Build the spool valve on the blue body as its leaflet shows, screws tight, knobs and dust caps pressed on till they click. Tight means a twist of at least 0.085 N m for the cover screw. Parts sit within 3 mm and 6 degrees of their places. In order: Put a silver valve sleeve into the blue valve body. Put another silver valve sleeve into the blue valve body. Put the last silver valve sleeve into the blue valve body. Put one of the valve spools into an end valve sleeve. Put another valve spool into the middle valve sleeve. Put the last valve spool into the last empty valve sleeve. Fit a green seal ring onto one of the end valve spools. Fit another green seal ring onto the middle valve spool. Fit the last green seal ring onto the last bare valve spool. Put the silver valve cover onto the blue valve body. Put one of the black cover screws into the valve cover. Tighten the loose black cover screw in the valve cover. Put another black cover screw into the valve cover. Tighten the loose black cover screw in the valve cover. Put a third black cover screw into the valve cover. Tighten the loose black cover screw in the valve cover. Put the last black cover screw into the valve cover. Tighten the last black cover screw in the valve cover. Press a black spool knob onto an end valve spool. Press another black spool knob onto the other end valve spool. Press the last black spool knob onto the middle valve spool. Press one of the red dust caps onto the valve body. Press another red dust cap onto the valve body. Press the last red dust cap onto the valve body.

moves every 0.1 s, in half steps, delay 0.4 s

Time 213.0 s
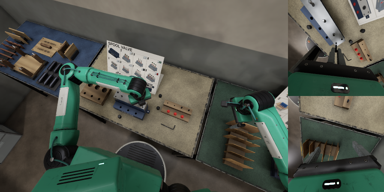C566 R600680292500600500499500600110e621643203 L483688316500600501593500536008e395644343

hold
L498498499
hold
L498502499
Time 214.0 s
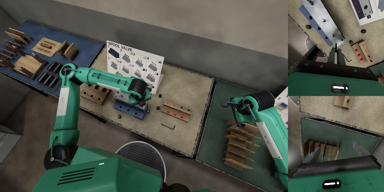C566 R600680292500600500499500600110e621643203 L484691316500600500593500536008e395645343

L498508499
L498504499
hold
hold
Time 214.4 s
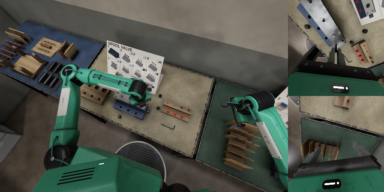C566 R600680292500600500499500600110e621643203 L484694316500600500593500536008e395647343

L496508499
L496518499
L498528499
L498532499
L496530499
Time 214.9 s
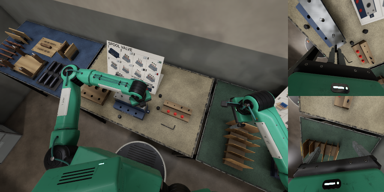C566 R600680292500600500499500600110e621643203 L484694316500600500593500536008e395648343

L496522499
L498514499
L499508497
hold
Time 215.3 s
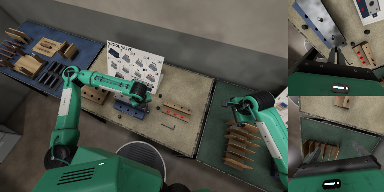C566 R600680292500600500499500600110e621643203 L484701316500600500593500536008e395652343

hold
L497500497500546500500
L497502497500590500500
L497502497500608500500e497498501
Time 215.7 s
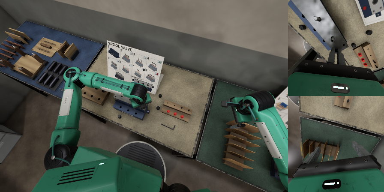C566 R600680292500600500499500600110e621643203 L484704316500600500593500536008e395653343

L497502497500608500500
L497502497500608500500
L497502497500608500500
L497502497500610500500
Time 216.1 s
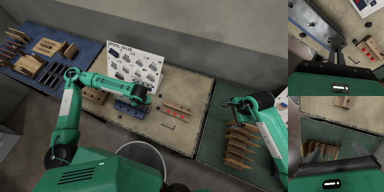C566 R600680292500600500499500600110e621643203 L484704316500600500600500495008e395653343

L497502497500610500500e500496500
L497502497500610500500
L497502497500610500500
L497502497500608500500
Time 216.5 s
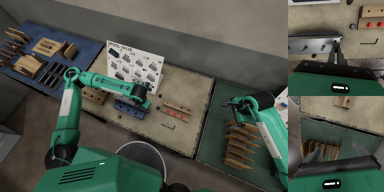C566 R600680292500600500499500600110e621644204 L484704316501600500567500426008e395654343

L497502497500608500500
L497502497500610500500
L497502497500610500500e504498499
L497502497502608501500
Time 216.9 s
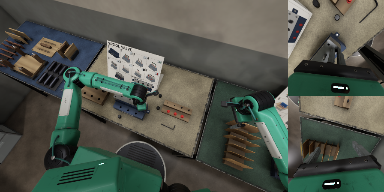C566 R600680292500600500499500600110e621643203 L484704316501600500493500400008e394653343

L497502497502608501500
L497502497500610500500
L497502497498610499500
L497502497500610500500e500500500
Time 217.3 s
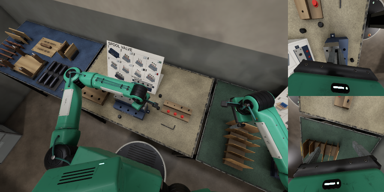C566 R600680292500600500499500600110e621644203 L484704316500600500423500436008e395653343

L497502497500608500500
L497500497500608500500
L497500497500610500500
L497500497500610500500
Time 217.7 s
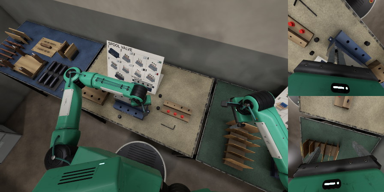C566 R600680292500600500499500600110e621643204 L484704316500600500401500510008e395653343

L497500497500610500500e500498500
L497500497500608500500
L497500497499602502515
L496500499499564502510
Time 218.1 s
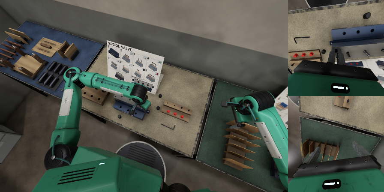C566 R600680292500600500499500600110e621643203 L484704316501600500438500579008e395654343

L496500499500524500500
hold
L498498499500492500500
L498498499500456500500
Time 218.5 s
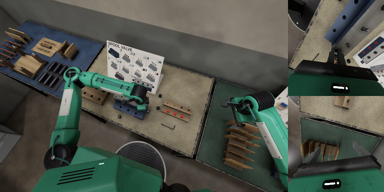C566 R600680292500600500499500600110e621643203 L484704316500600500508500600022e395653343

L499496497500416500500e502494501
L499498497500396500500
L498498499500392500500
L498496499501392498500
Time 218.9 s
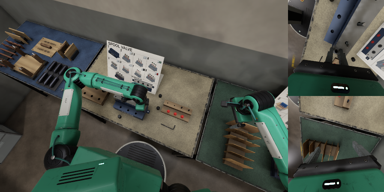C566 R599680292500600500499500600110e621643203 L484704316500600500506500600018e395654343

L496498499500392500500
L496500499500392500500
L498500499500392500500e500498500
L499498497500392500500
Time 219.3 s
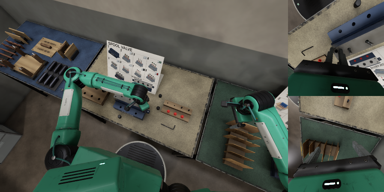C566 R600680292500600500499500600110e621644204 L484704316500600500436500577018e395653343

L497498497500392500500
L496500499500392500500e504500499
L497498501500392500500
L498498499500392500500
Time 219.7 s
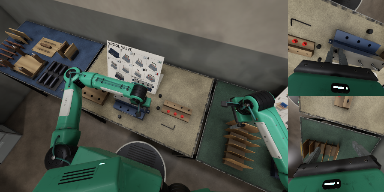C566 R600680292500600500499500600110e621643203 L484704316500600500400500508018e395653343

L498498499500392500500
L497500497500392500500e504498499
L497500497500392500500
L498498499500392500500
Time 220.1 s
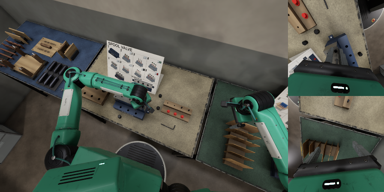C566 R600680292500600500499500600110e621644204 L484704316500600500425500434018e395653343

L498498499498392499500
L498498499500392500500e497498501
L496500499500392500500
L497498497500392500500
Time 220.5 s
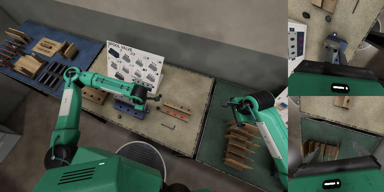C566 R600680292500600500499500600110e621643204 L484704316500600500495500400018e395653343

L497498497500392500500
L498498499500392500500e497498501
L498500499500400500500
L498498499500436500500
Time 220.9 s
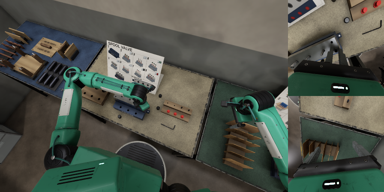C566 R600680292500600500499500600110e621643203 L484704316500600500568500427018e395653343

hold
hold
L496500499501500498482
hold
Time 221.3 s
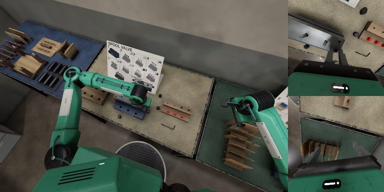C566 R600680292500600500499500600110e621644204 L484704316500600500600500492018e395653343

hold
hold
hold
hold
